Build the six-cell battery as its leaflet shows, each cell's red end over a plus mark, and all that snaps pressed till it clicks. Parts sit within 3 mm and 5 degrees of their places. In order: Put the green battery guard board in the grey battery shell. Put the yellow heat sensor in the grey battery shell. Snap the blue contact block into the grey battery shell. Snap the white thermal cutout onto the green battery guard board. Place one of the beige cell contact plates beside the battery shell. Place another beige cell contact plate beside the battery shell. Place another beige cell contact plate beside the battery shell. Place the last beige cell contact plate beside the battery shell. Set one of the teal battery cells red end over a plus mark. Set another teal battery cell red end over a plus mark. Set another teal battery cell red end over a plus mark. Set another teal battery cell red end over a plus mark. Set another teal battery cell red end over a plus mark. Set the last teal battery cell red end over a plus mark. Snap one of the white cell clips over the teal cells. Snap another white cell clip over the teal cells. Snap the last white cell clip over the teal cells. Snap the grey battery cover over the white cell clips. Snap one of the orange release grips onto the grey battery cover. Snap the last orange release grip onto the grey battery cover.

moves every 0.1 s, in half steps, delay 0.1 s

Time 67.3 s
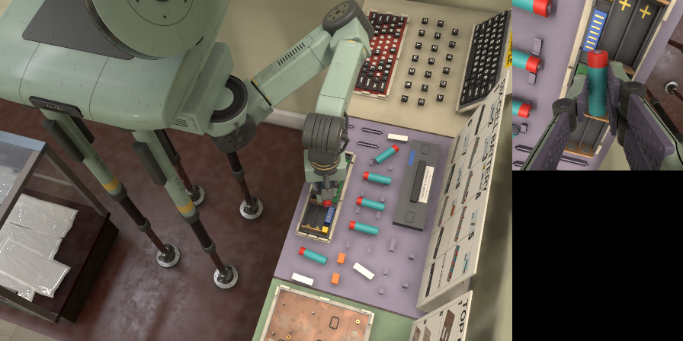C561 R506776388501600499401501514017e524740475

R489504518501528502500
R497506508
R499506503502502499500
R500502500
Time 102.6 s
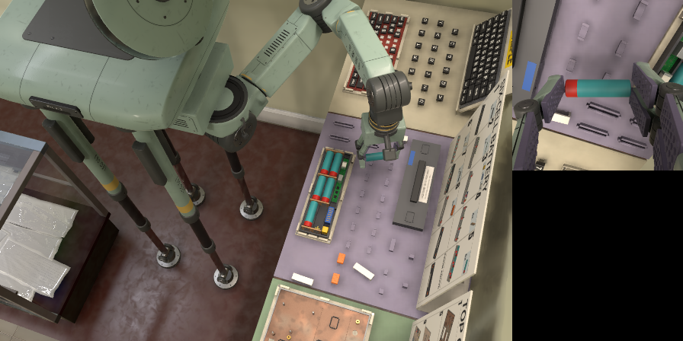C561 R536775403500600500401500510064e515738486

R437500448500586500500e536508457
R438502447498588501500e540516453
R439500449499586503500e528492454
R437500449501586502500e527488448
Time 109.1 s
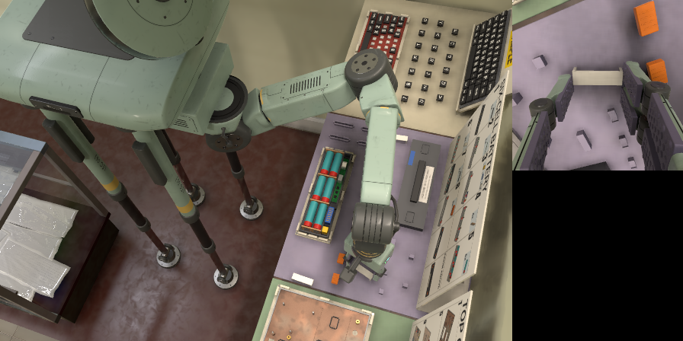C561 R527786343500600500423500563046e535736432

R500482500
R498464501
R492458510500498500500
R481460526500492500500
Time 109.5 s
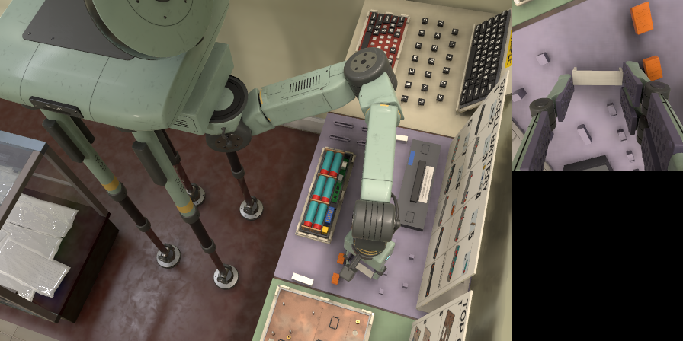C561 R526780343500600500423500563046e534733432

R465478549500486500500
R448492570500480500500
R439500583501474502500e489496573
R434500592501468502500e496516572
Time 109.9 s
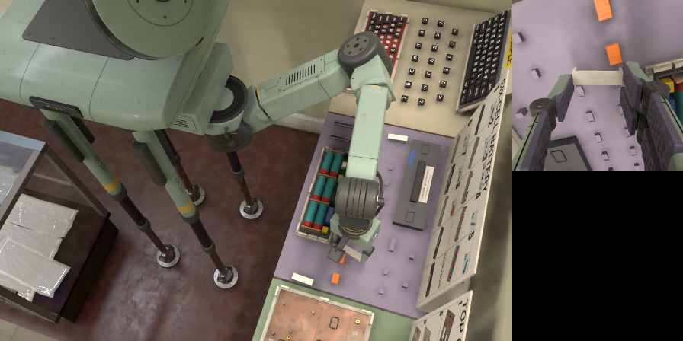C561 R517776355501600499415501553046e531730445

R438500590501470502500e492516570
R445502578503476503500
R458504557503482503500
R472506535501490502500
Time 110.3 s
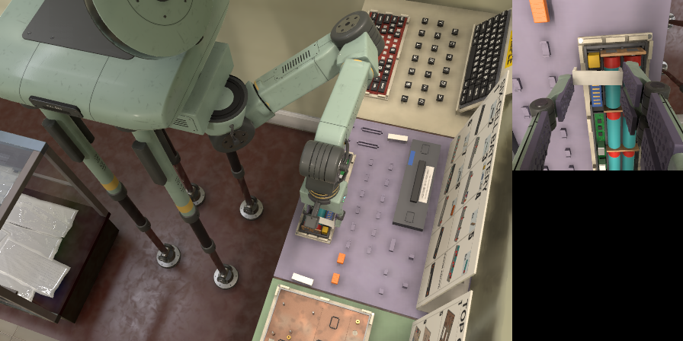C561 R505776371501600499407501537046e529732457

R488508517501496502500
hold
R500504500
hold
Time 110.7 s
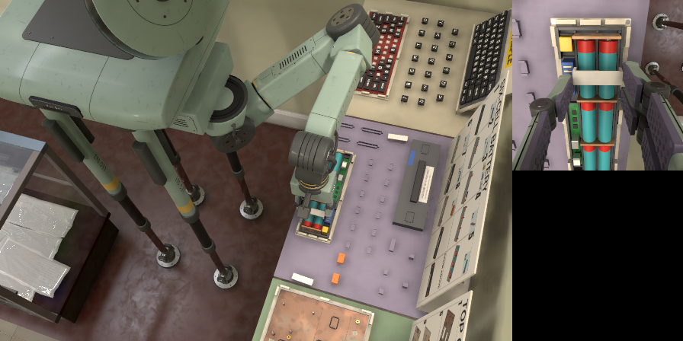C561 R501778376500600500405500532046e528732461

hold
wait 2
R500502500
R500504500
R500508500
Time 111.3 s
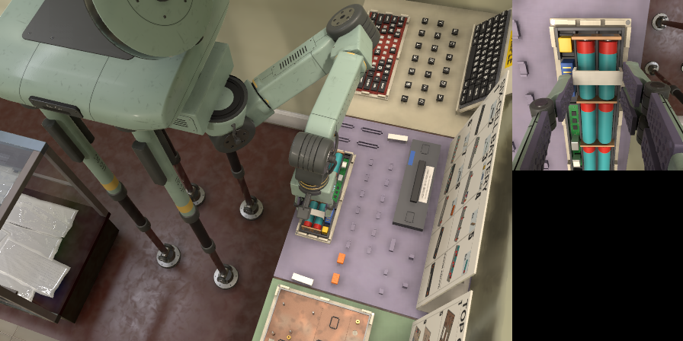C561 R501778376500600500405500532046e528732461

R500512500
R500512500
R500510500
R500510500
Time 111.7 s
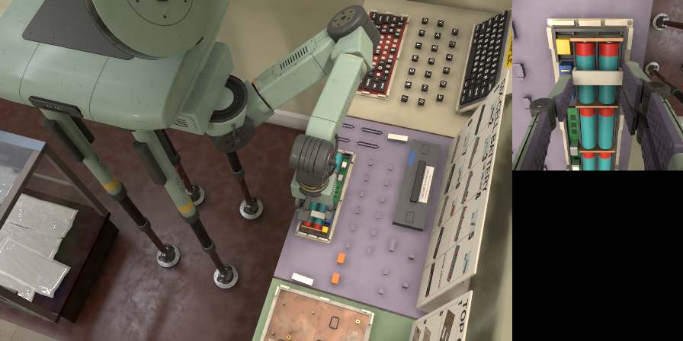C561 R501781376500600500405500532046e528733461

R500508500
R500502500
hold
hold
R500500500500498500515
